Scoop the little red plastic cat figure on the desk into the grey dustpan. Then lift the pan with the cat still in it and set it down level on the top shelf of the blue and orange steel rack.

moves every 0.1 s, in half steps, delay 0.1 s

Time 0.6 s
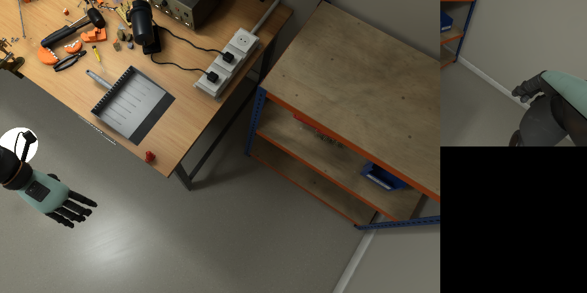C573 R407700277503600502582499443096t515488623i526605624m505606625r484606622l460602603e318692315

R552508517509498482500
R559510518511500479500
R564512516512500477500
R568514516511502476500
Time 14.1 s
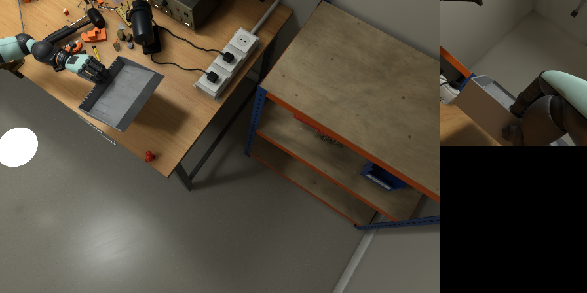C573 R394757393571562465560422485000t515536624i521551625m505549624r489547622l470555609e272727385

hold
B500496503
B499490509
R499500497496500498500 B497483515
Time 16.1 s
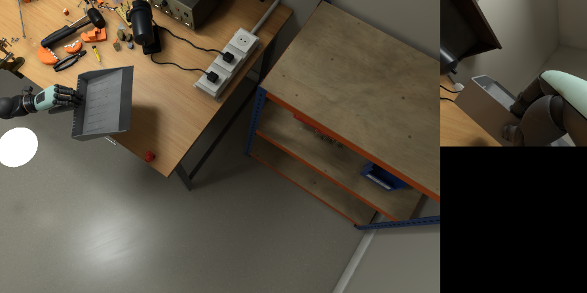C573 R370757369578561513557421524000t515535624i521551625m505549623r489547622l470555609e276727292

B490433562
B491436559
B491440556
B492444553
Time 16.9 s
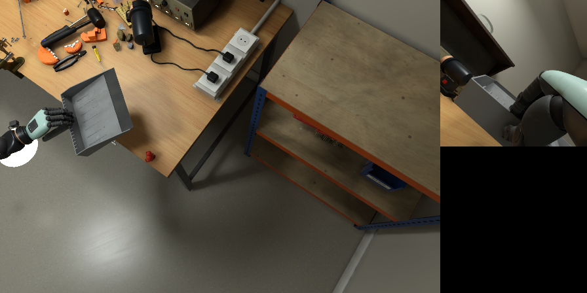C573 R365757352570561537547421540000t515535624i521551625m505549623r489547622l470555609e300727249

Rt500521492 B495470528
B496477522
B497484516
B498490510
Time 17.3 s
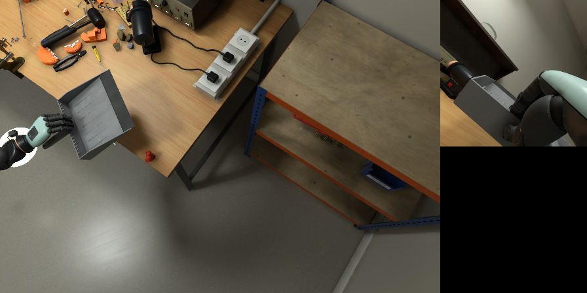C573 R364757349567561542544421544000t515535624i521551625m505549623r489547622l470555609e307727241

hold
hold
hold
hold
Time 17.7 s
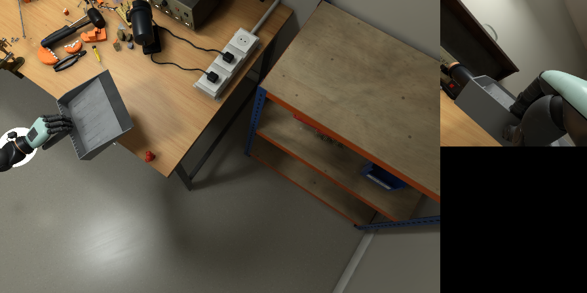C573 R364757349567561543544421544000t515535624i521551625m505549623r489547622l470555609e308727241

R501500498
R501500489499500502500
R502500476497498505500
R503502452493496510500
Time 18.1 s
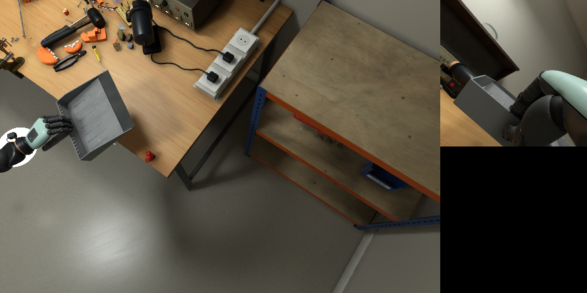C573 R364758346565563542545423545000t515535624i521551625m505549623r489547622l470555609e308727237

R506504433490496515500
R509506416490496519500
R508506409489496521500
R508506404488496523500
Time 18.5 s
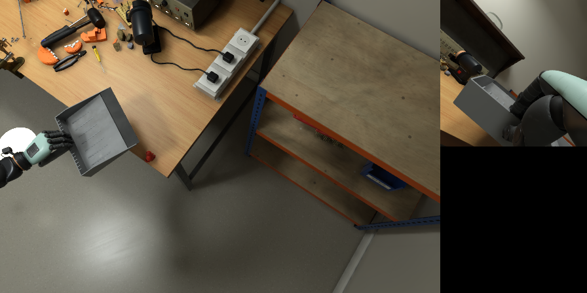C573 R365760329553575538554435553000t515535624i521551625m505549623r489547622l470555609e308726218

R509508412488494523500i499489495m500496497r500495497
R507516427489496521500
R506524446489498517500
R504532471491498513500
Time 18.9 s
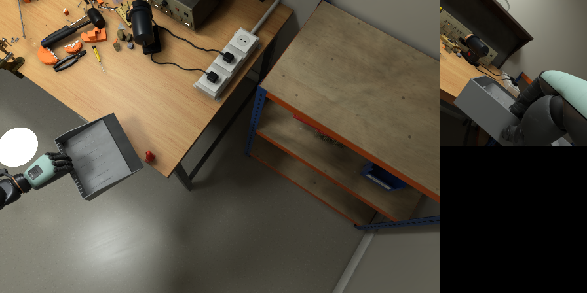C573 R366764312538587532563450560000t515535624i521551625m505549623r489546621l470555609e301722203

R505538487493498512500
R505540498494500511500
R507540504494500508500
R513532509494500506500
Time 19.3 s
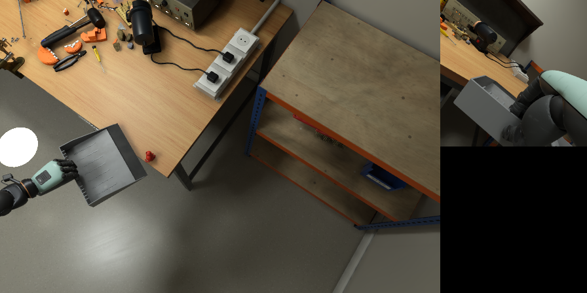C573 R366773311530591528566459563000t515536624i521551625m505549623r489547621l470555609e298723206

R519522510497500505500
R526512516
R529504518
R534500521498498499500
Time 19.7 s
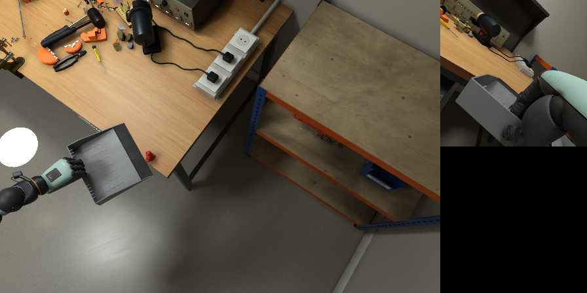C573 R372777314527592527567462563000t515536623i521551625m505549623r489546621l470555609e297725213

R537498524498496499500
R541498529500492500500
R545498531500490500500
R551498532501488498500
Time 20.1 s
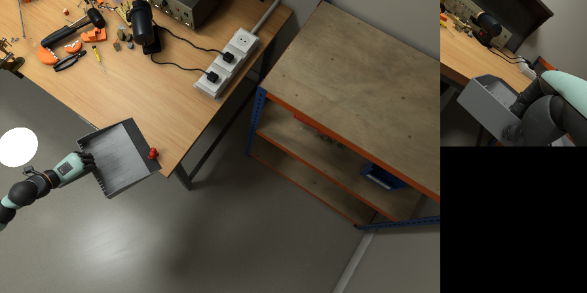C573 R381777320526593527564463567000t515536623i521551625m505549623r489546621l470555609e300727222

R553498533501488498500
R555498534500488500500
R554498536500486500500
R555498536501486498500
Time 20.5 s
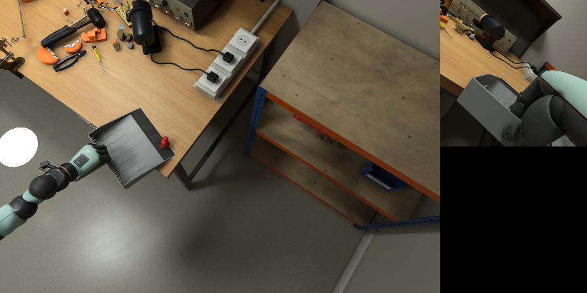C573 R392777327523593530557462573000t515536623i521551625m505549623r489546621l470555609e309728233

R556498535501486498500
R556498535500486500500
R556496535500486500500
R554496536500486500500
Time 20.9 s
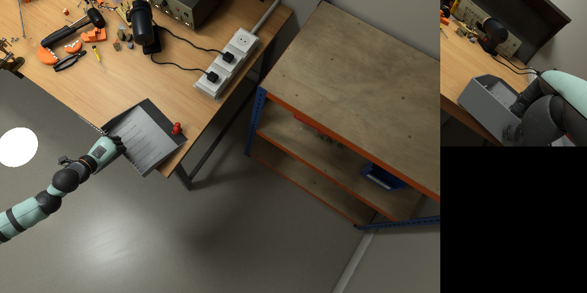C573 R405777335520593532549462579000t515536623i521551625m505549623r489546621l470555609e323726243

R554498536500486500500
R554498536501486498500
R553498537501488498500
R547498539500492500500
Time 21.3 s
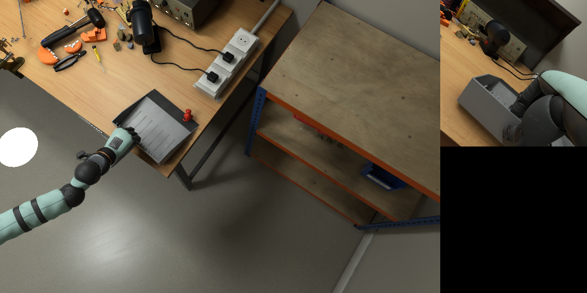C573 R416777343516593534541462583000t515536623i521551625m505549623r489546621l470555609e340720252

R542498541500494500500
R536498539
R531498535501498498500
R526498532
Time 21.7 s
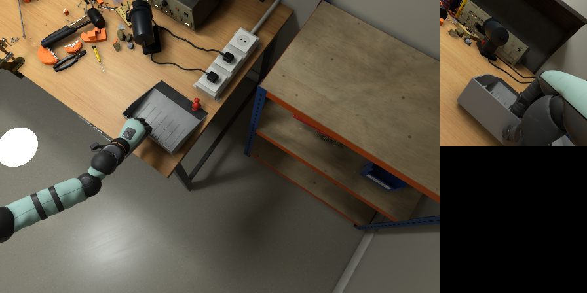C573 R424777352515593535538462584000t515536623i521551625m505549623r489546621l470555609e352712260

R522498527498498499500
R518498526
R515498522
R513498518
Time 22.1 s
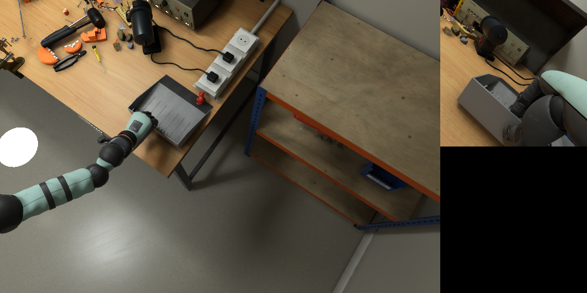C573 R429777357515593534537463585000t515536623i521551625m505549623r489546621l470555609e359705267

R512498516
R510498512
R505498507
hold
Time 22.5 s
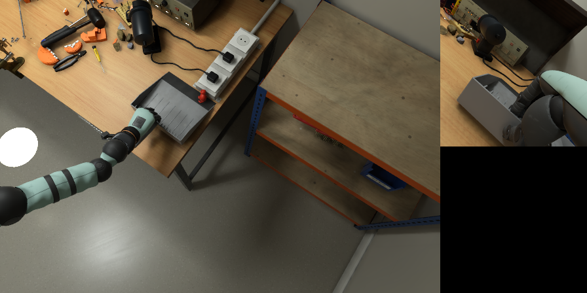C573 R430777360515593534537463585000t515536623i521551625m505549623r489546621l470555609e363700270

hold
hold
hold
R500498500504500497500
R499496497507500495500
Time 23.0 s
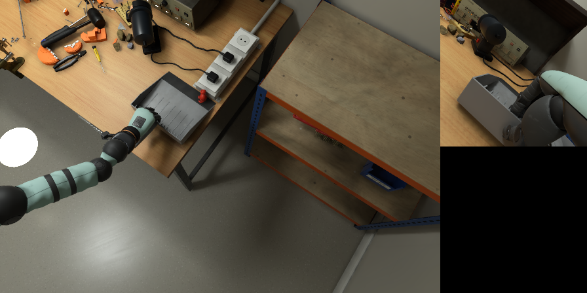C573 R430776360515592535537462585000t515536623i521551625m505549623r489546621l470555609e363701270

R497496494514500491500
R495492493518500487500
R496482491523500483500
R498470490527500483500
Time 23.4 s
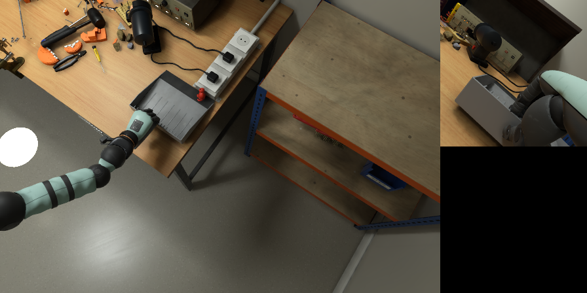C573 R430774359523586546533449579000t515536623i521552625m505549623r489547621l470555609e359706265

R505452491530500482500
R510432494529500479500
R515420492529500479500
R520414488528500481500
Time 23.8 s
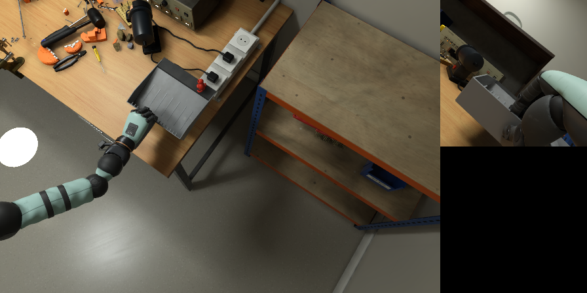C573 R432760357534570563525429566000t515536623i521552625m505549623r489547621l470555609e355711260

R528412481528500481500
R532412479525498484500
R540416472518500487500
R546418470512500490500
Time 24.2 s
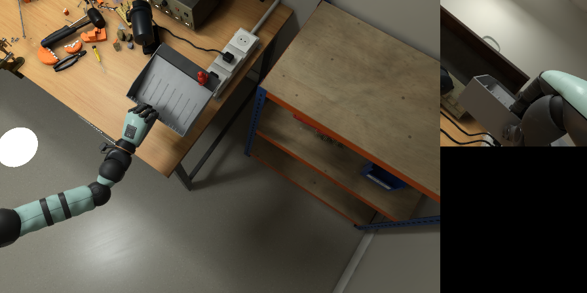C573 R440741353541554573516417553000t515536623i521552625m505549623r489546621l470555609e357711256

R550424466
R559428461500500500500
R564436457494500503500i499489496m500496498r500497499
R567446456490500506500
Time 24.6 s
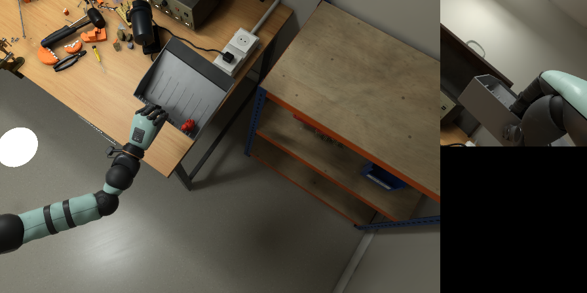C573 R452725344541555573516417553000t515536623i521552625m505549623r489546621l470555609e364707252

R566454458489500508500
R557464462486500509500
R539476473490500506500
R525484484494500503500
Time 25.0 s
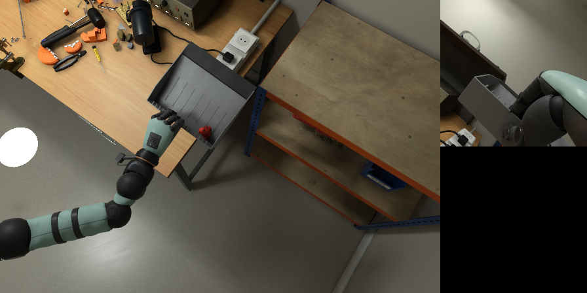C573 R463718336537564568521423560000t515536624i521552626m505549623r489546621l470555609e374699249

R513492493
hold
hold
hold
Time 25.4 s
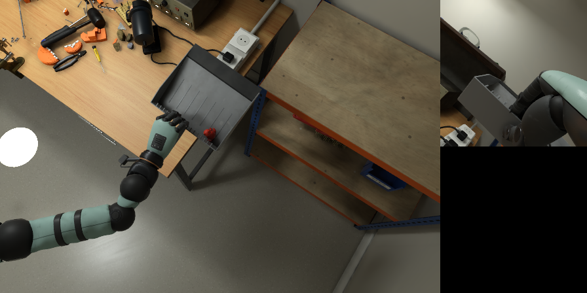C573 R465717335536565567522424562000t515536624i521552625m505549623r489546621l470555609e375698249

R500498500
hold
B501499500
B505496500
B510490500
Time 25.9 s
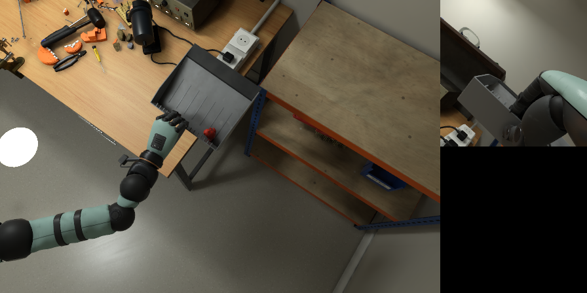C573 R465717335536565567522424562000t515536624i521552625m505549623r489546621l470555609e376698249

B515485500
B519479500
B524475500
B529470500
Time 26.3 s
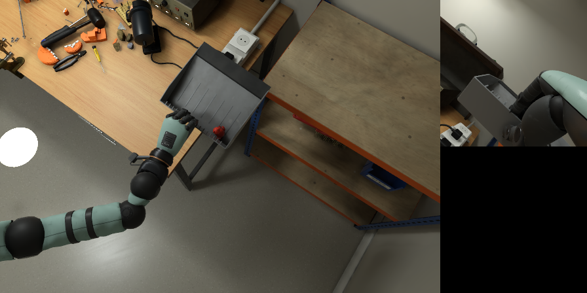C573 R475717337536565567522424562000t515536624i521552625m505549623r489546621l470555609e388698251

B532466499
B536462499
B539460500
B542457500
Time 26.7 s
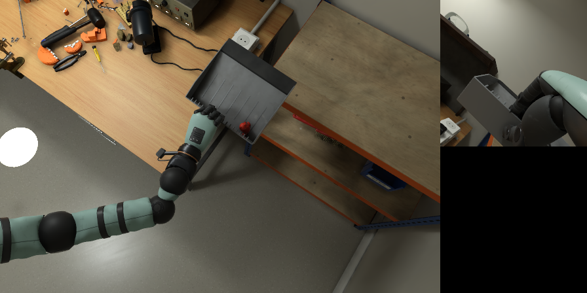C573 R497717340536565567522424562000t515536624i521552625m505549623r489546621l470555609e410698256

Ri499488495 B545454500
B547451499
B548450499
B549449500
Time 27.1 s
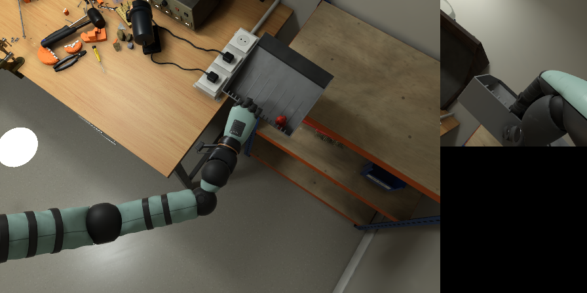C573 R525717346536565567522424562000t515536624i521552625m505549623r489546621l470555609e439698261

B549449500
B549449500
B548450500
B547451500
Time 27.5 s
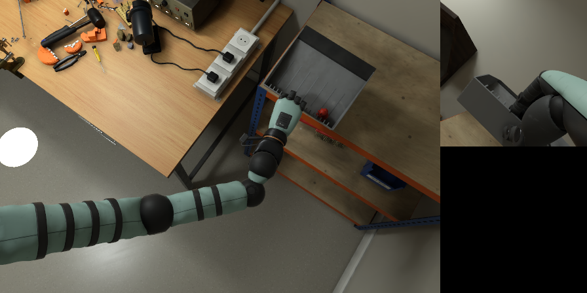C573 R556717351536565567522424562000t515536624i521552625m505549623r489546621l470555609e470698267

B546453499
B544455499
B541457500
B538460500
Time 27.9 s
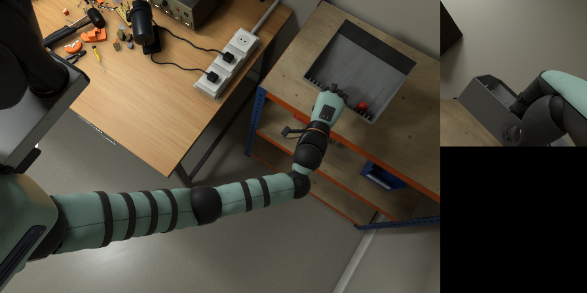C573 R585717356537565567522424562000t515536624i521552625m505549623r489546621l470555609e498698272

B534464500
B530469500
B526473500
B522477499
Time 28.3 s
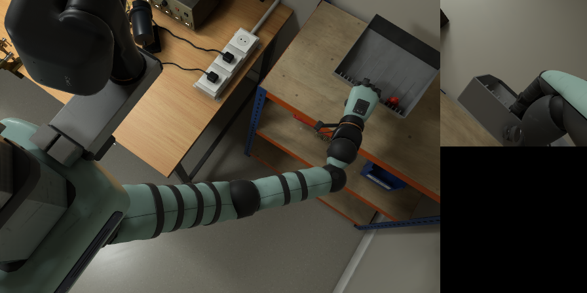C573 R606717360537565567522424562000t515536624i521552625m505549623r489546621l470555609e517698275

B518482499
B513487500
B507493500
hold
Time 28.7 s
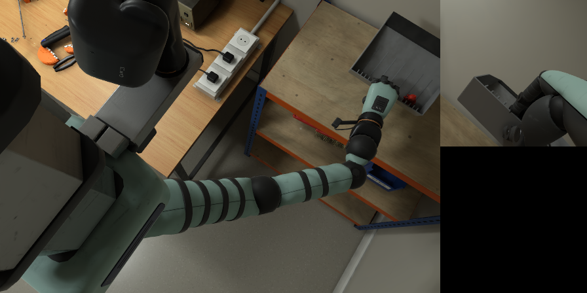C573 R616717362537565567522424562000t515536624i521552625m505549623r489546621l470555609e526698277

hold
hold
hold
R499504502497500501500
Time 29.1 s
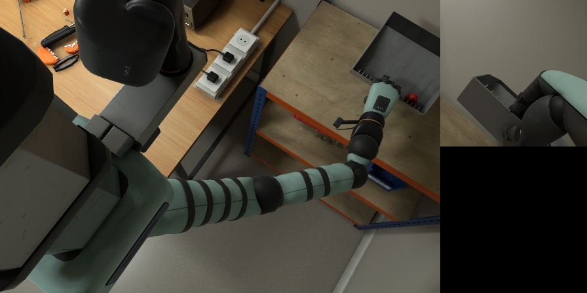C573 R616717362537565567522424562000t515536624i521552625m505549623r489546621l470555609e525698277

R495514504494500503500
R491524509487498507500
R487536511482496508500
R485546515476496512500
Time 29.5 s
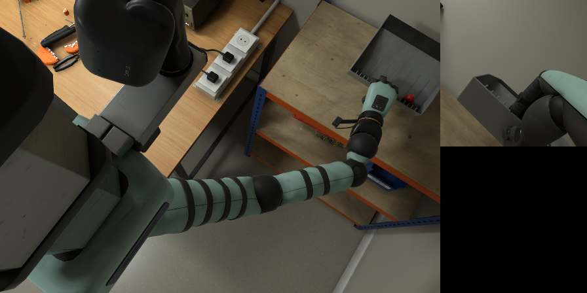C573 R614722363533572562525430567000t515536624i521552625m505549623r489546621l470555609e526697278

R484552517472496514500
R486552518475498514500
R492546514477498513500
R494540511480498512500
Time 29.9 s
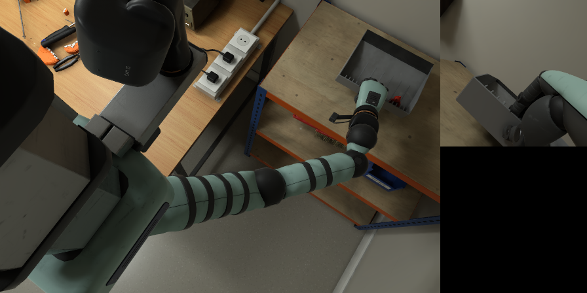C573 R610734366523585547530448580000t515536624i521551625m505549623r489547622l470555609e528693282

R499528506485500508500
R498522504492500502500
R499516502497500501500t500520493m500496498r500495497
R502508501
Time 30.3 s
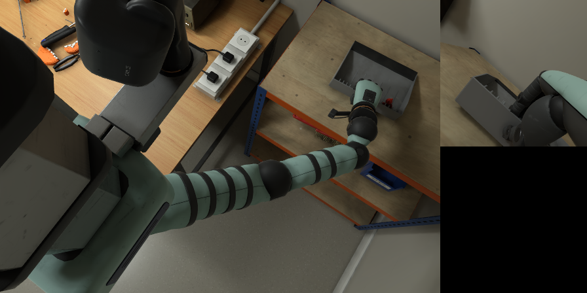C573 R610741367517591539532458585000t515536623i521551625m505549623r489547622l470555609e530690285

R502504501
hold
hold
R500500500500500500500t500515495i499491497m500497499r500496498
Rt500505498i500497499m500499499r500499499
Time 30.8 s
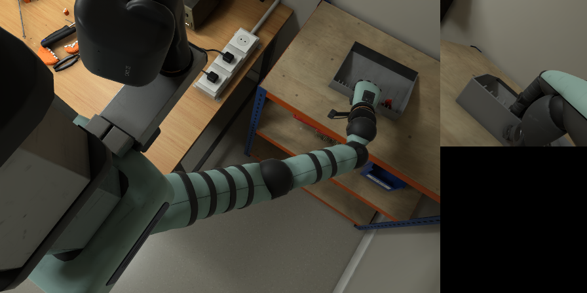C573 R610742367517591538533458585000t514536624i521551625m505549623r489547622l470555609e530689285

Rt500499500i500500499m500501500r500501500
Ri500500499l500501500
Ri500501500m500501500r500501500l500502500
Rt500499500i500501500m500501500r500501500
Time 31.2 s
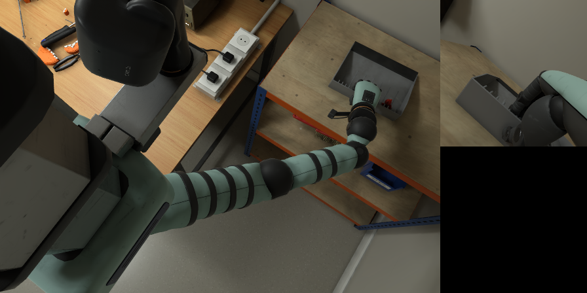C573 R610742367517591538533458585003t515534624i521553625m505551624r489549622l470556609e530690285

Rt500497500i500503500m500503500r500503500l499504500
Rt500493500i501508500m500509501r499508500l499507500
Rt500490500i501512500m500513501r499513500l498510501
Rt500490500i501514500m500515501r499514500l498511501
Rt500490500i501513500m500514501r499515500l498510500
